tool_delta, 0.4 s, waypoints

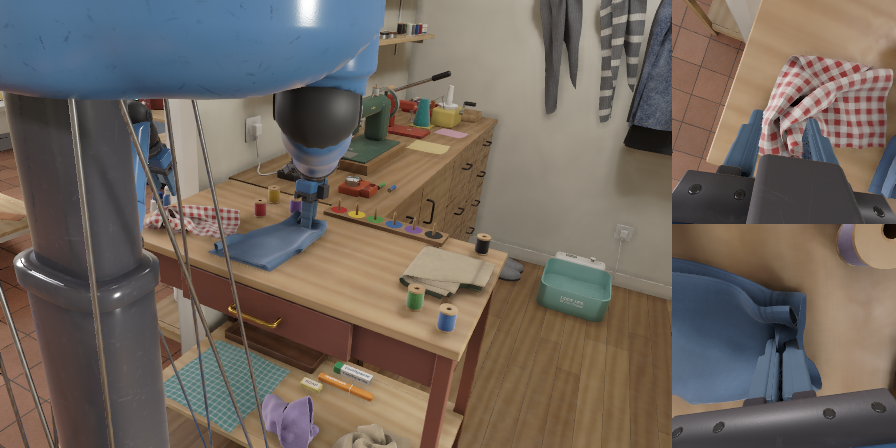R -38 580 1266, -6 99 -11, 46 12 88, 7. L -410 495 1243, 13 90 40, 95 0 -31, 44. Base. Camera 1419, 3 42 91, 100 -7 0

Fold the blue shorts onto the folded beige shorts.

R499496504497500500499 L500500500 B500500500
